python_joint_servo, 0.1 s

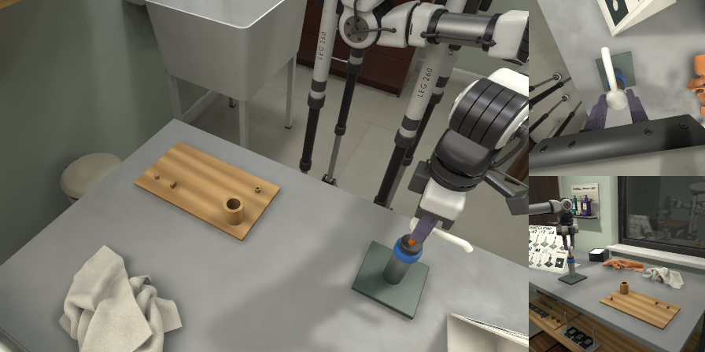R joints -90 102 81 100 76 96 71, 632 311 193, 0 0 -100, 99 12 0, 34. Torso joints 608. Base. Camera 1050 299 678, -54 -39 -75, -59 80 1
arm.servo_j([-1.570, 1.784, 1.421, 1.749, 1.334, 1.676, 1.243])
arm.gripper.move(0.034)
torso.move(0.608)
base.move(0.000, 0.000, 0.000)

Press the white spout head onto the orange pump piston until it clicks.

arm.servo_j([-1.569, 1.789, 1.415, 1.745, 1.328, 1.681, 1.245])
arm.gripper.move(0.000)
